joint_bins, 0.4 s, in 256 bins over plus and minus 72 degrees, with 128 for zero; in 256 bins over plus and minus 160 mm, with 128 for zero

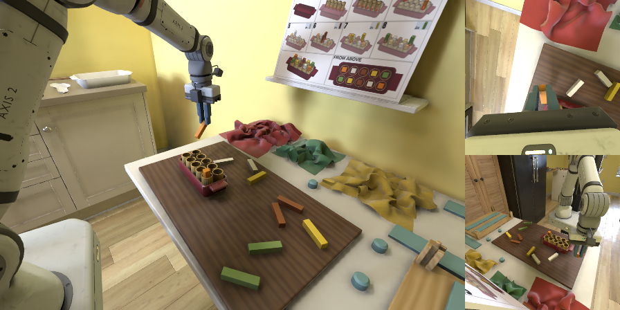R joints -35 31 84 0 62 4, 553 341 131, 4 2 -100, 51 -86 0, 14. Torso joints 405. Camera 285 -316 404, 43 75 -51, 87 -49 1

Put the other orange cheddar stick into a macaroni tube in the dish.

123 99 173 90 74 183 25 128
